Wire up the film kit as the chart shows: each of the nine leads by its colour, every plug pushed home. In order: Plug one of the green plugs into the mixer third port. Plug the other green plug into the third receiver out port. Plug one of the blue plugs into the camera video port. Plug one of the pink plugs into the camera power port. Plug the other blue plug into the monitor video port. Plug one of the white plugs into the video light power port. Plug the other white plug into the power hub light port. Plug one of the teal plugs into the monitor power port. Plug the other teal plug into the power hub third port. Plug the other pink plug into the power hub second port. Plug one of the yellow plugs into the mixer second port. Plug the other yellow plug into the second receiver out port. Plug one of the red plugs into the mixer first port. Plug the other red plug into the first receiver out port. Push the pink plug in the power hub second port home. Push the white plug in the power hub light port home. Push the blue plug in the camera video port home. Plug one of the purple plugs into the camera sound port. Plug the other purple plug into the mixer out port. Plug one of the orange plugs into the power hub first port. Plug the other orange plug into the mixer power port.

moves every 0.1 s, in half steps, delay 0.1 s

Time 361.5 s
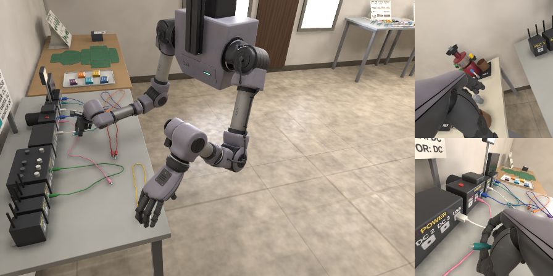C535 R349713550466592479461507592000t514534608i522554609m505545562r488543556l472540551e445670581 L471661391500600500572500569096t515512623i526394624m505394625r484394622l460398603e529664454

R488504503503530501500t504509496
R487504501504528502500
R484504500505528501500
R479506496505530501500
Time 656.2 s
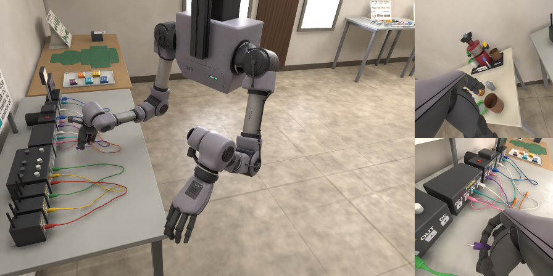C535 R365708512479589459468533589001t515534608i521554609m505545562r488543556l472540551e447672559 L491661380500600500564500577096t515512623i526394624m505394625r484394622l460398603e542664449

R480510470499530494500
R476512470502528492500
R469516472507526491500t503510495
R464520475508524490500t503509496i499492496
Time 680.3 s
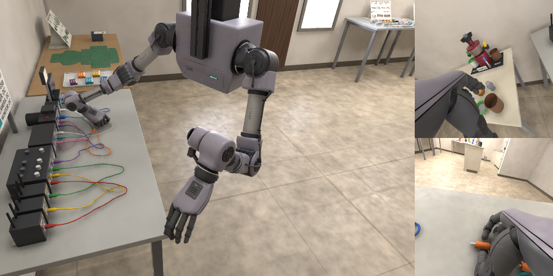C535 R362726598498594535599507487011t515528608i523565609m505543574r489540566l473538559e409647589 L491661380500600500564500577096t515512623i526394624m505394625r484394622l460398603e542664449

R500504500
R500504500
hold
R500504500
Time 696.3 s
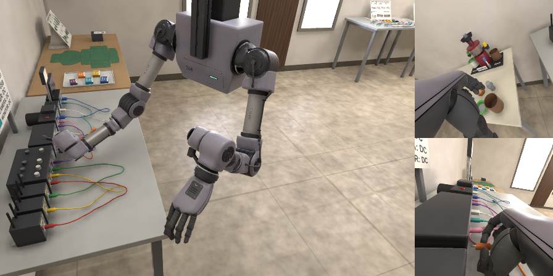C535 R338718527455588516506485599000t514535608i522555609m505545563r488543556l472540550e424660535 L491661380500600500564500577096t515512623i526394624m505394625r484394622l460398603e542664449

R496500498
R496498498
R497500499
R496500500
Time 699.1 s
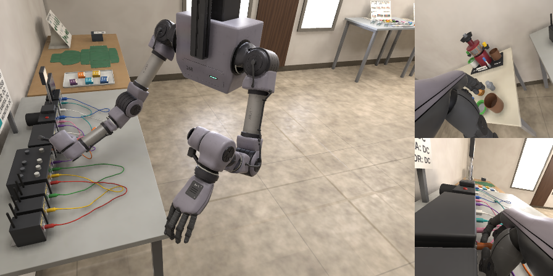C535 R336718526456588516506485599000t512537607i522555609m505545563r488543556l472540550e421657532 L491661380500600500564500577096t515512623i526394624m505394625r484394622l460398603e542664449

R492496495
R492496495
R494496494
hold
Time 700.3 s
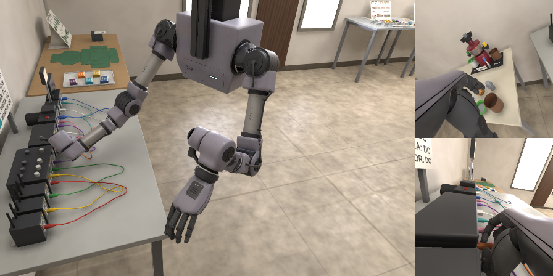C535 R335718526456588517506484599000t511537607i522555609m505545563r488543556l472540550e420656532 L491661380500600500564500577096t515512623i526394624m505394625r484394622l460398603e542664449

hold
hold
R490496492
hold
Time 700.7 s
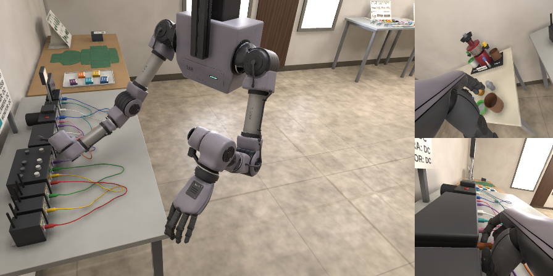C535 R335718526456588517506484599000t511537607i522555609m505545563r488543556l472540550e420656531 L491661380500600500564500577096t515512623i526394624m505394625r484394622l460398603e542664449

R489494490
hold
hold
hold
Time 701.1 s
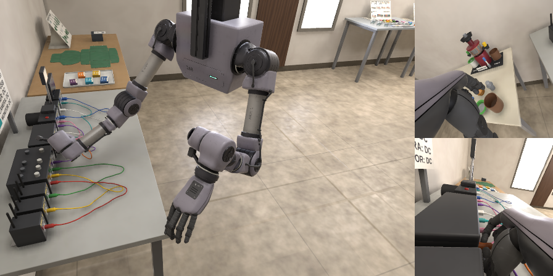C535 R334718525456588517506484599000t512537607i522555609m505545563r488543556l472540550e420656531 L491661380500600500564500577096t515512623i526394624m505394625r484394622l460398603e542664449

hold
R491496493
R489496493
R489496493
R488494491
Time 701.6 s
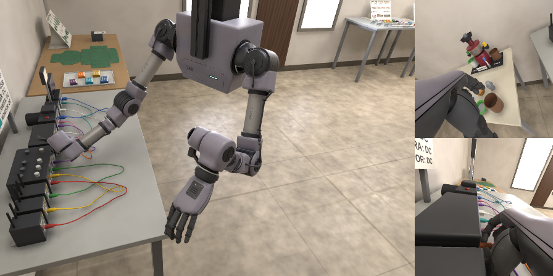C535 R334718525456588517506484599000t512537607i522555609m505545563r488543556l472540550e419655530 L491661380500600500564500577096t515512623i526394624m505394625r484394622l460398603e542664449

R489494493
Rt508516492
R489494493
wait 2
R486494492
R484494493
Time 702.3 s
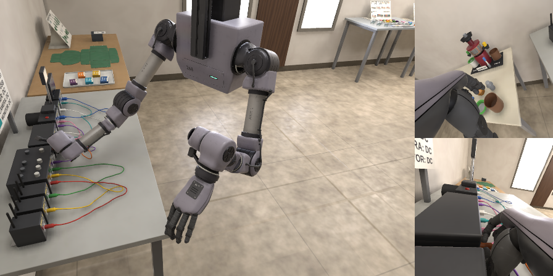C535 R334718525456588517506484599000t512537607i522555609m505545563r488543556l472540550e419655530 L491661380500600500564500577096t515512623i526394624m505394625r484394622l460398603e542664449

R482492492
hold
R482492492t506516491
hold
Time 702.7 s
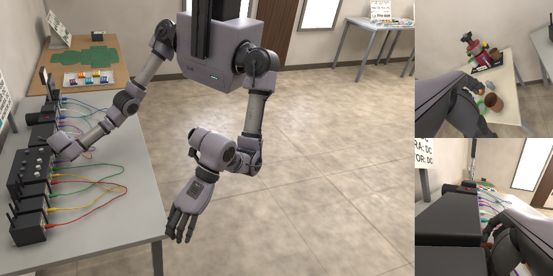C535 R334718525456588517506484599000t512537607i522555609m505545563r488543556l472540550e419654530 L491661380500600500564500577096t515512623i526394624m505394625r484394622l460398603e542664449

hold
hold
R487494494
R491494496
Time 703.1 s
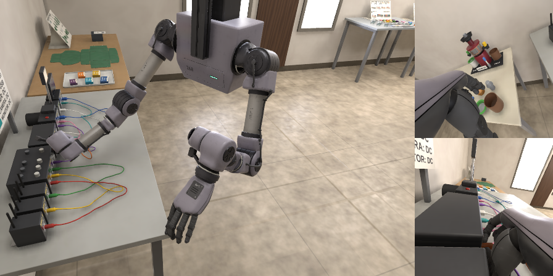C535 R333718525456588517506484599000t511538607i522555609m505545563r488543556l472540550e418654530 L491661380500600500564500577096t515512623i526394624m505394625r484394622l460398603e542664449

R495494499
R498496501
R501498502
R504500502
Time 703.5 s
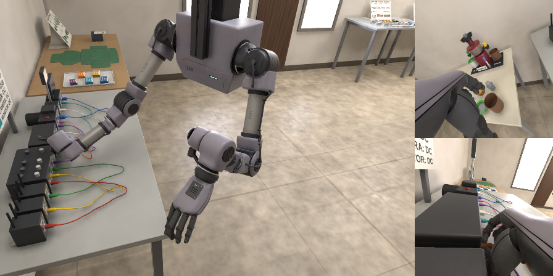C535 R334718525455588516506485599000t511537607i522555609m505545563r488543556l472540550e420656531 L491661380500600500564500577096t515512623i526394624m505394625r484394622l460398603e542664449

R504500502
Rt507514492i499485489
Rt507515492i499484489
Rt507516491i499483488
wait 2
Rt503509496i499491495
Rt500501500i500499500
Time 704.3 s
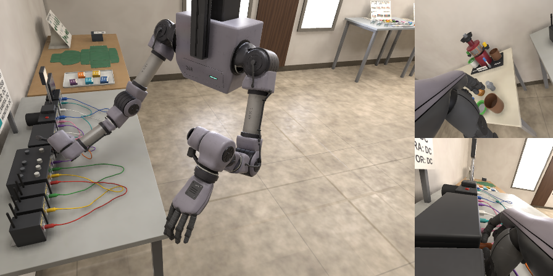C535 R334718525455588516506485599000t512537608i522555610m505545563r488543556l472540550e420656532 L491661380500600500564500577096t515512623i526394624m505394625r484394622l460398603e542664449

Rt500499500i500501500
hold
Rt501499499i500501499
Ri500501500
Rt500496500i500505500
Rt500495500
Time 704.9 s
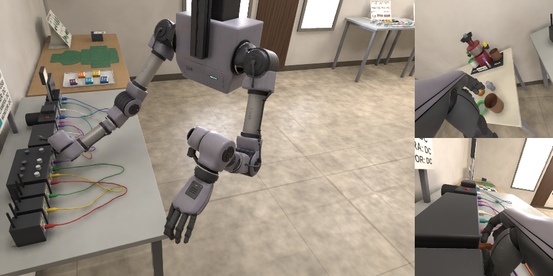C535 R334718526455588516506485599002t512534607i522557610m505545563r488543556l472540550e420656532 L491661380500600500564500577096t515512623i526394624m505394625r484394622l460398603e542664449

R500500500t500496500
Rt502500501m500499505r500498504l500498504
Rm500498507r500499505l500499504
Rt503501501m500498508r500499505l500499504
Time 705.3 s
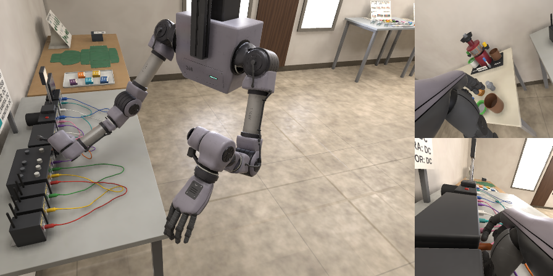C535 R334718526455588516506485599007t513530608i522561610m505544565r488542558l472539552e420656532 L491661380500600500564500577096t515512623i526394624m505394625r484394622l460398603e542664449

Rm500500506r500499505l500499505
Rm500501504r500499505
Rm500501503r500499504l500499504
hold
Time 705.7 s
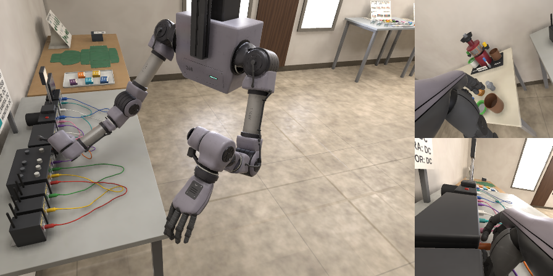C535 R334718526455588516506485599006t515531609i522561610m505544573r489541564l473538558e420656532 L491661380500600500564500577096t515512623i526394624m505394625r484394622l460398603e542664449

hold
R505494501
R511486503
R517468506
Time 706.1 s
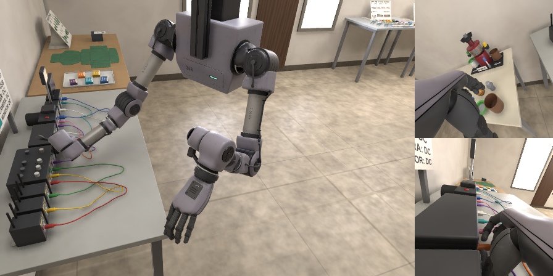C535 R335717526455588516506485599006t515531609i522561610m505544574r489541566l473538560e421657532 L491661380500600500564500577096t515512623i526394624m505394625r484394622l460398603e542664449

R521450508
R520450511498490497500
R518464515498478492500
R517474518497470488500
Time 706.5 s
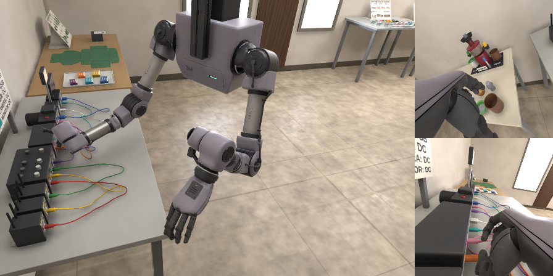C535 R340707528457589511497486599006t515531609i522561610m505544574r489541566l473538560e428664543 L491661380500600500564500577096t515512623i526394624m505394625r484394622l460398603e542664449

R513484518499468487500
R506486518499468487500
R503490517500466484500
R500492516503466485500
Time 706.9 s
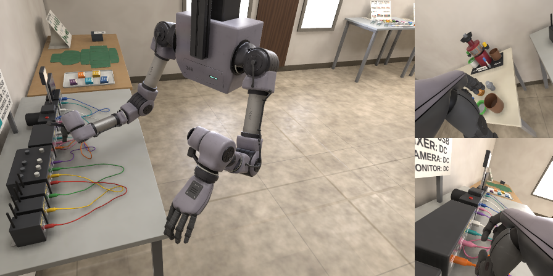C535 R342704531464593502475488596007t515531609i522561610m505544574r489541566l473538560e431667552 L491661380500600500564500577096t515512623i526394624m505394625r484394622l460398603e542664449

R500494516503468485500
R500494516505468485500
R497494515505468485500
R498494517505468485500
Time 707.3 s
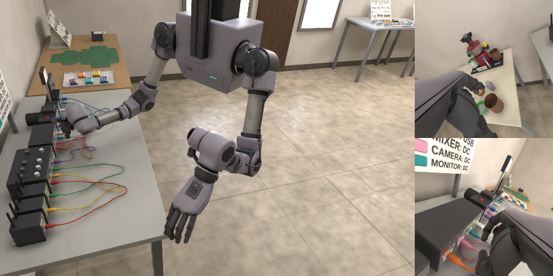C535 R342703534477597497448490585007t515531609i522561610m505544574r489541566l473538560e431667564 L491661380500600500564500577096t515512623i526394624m505394625r484394622l460398603e542664449

R498494517507468484500
R498498517509468483500
R497498515509470483500
R498496517510470485500
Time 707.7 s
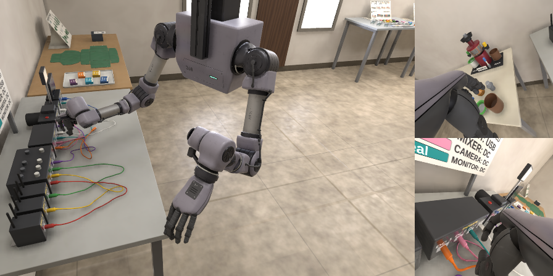C535 R342702538489599499429493570007t515531609i522561610m505544574r489541566l473538560e429665573 L491661380500600500564500577096t515512623i526394624m505394625r484394622l460398603e542664449

R499496514510470485500
R501496513510470482500
R504494514511470484500
R504492514511470484500
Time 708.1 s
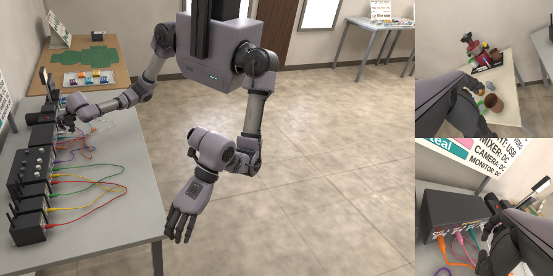C535 R343701542500600506414497551007t515531609i522561610m505544574r489541566l473538560e427663579 L491661380500600500564500577096t515512623i526394624m505394625r484394622l460398603e542664449

R501492513513470483500
R501494513513470483500
R503494512511470484500
R504494511512472486500
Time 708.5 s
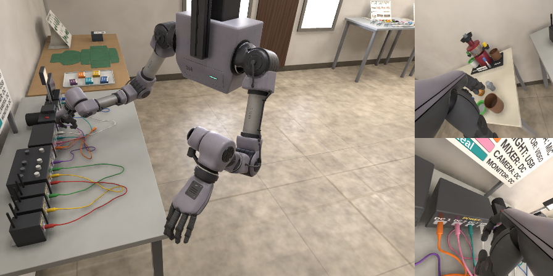C535 R344700545510598517405504530007t515531609i522561610m505544574r489541566l473538560e424660584 L491661380500600500564500577096t515512623i526394624m505394625r484394622l460398603e542664449

R503494510512470486500
R503494510510470485500
R503494512511470484500
R504496514512470486500
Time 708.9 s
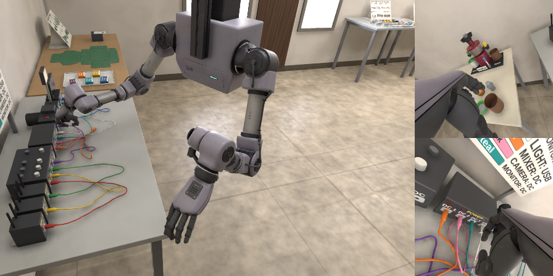C535 R345698548516594529401514509007t515531609i522561610m505544574r489541566l473538560e422657588 L491661380500600500564500577096t515512623i526394624m505394625r484394622l460398603e542664449

R506496510511470487500
R506498510510470485500
R504498511511470484500
R504498511511470484500
